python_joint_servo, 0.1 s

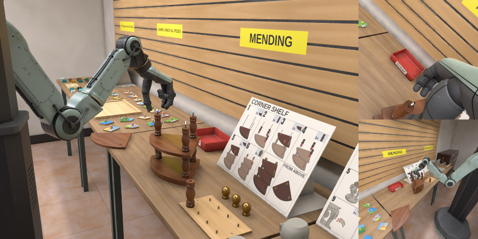R joints 52 24 109 -8 -97 9, 439 -478 242, -1 0 -100, 42 -91 0, 49, tips 19 22 149, 31 90 150, 8 91 150, -13 48 79. Torso joints 668. Base. Camera -853 -311 576, 94 -18 -29, -19 -98 0
arm.servo_j([0.911, 0.417, 1.909, -0.140, -1.696, 0.164])
arm.gripper.move(0.049)
arm.move_thumb(0.019, 0.022, 0.149)
arm.move_index(0.031, 0.090, 0.150)
arm.move_middle(0.008, 0.091, 0.150)
arm.move_ring(-0.013, 0.048, 0.079)
torso.move(0.668)
base.move(0.000, 0.000, 0.000)

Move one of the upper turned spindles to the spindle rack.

arm.servo_j([0.909, 0.390, 1.892, -0.141, -1.648, 0.170])
